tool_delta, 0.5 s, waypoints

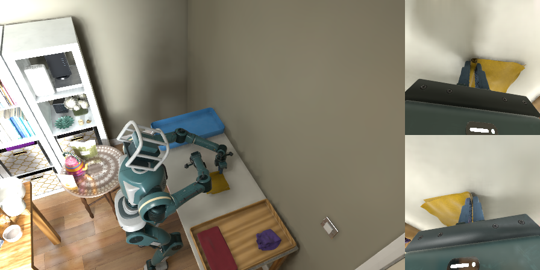R 72 1664 1147, 25 97 -6, -29 13 95, 5. L 202 1666 1190, 3 99 -14, 31 -14 -94, 12. Base. Camera 2451, 3 73 68, 100 -4 0

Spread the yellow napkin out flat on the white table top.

R494492477497500501502 L500509477504500500495 B500500500
